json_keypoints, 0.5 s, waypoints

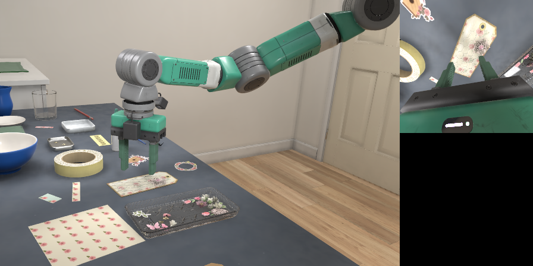R 609 -87 44, 0 0 -100, -68 73 0, 57. Base. Camera 922 644 378, -52 -80 -30, -85 53 6
{"arm": {"points": [609.6, -86.8, 163.8, 635.5, -115.0, 43.8, 583.4, -58.9, 43.8]}, "base": [0.0, 0.0, 0.000]}

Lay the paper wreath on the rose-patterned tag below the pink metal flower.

{"arm": {"points": [469.7, -129.8, 159.5, 507.1, -150.5, 39.5, 432.6, -108.4, 39.5]}, "base": [0.0, 0.2, 0.000]}
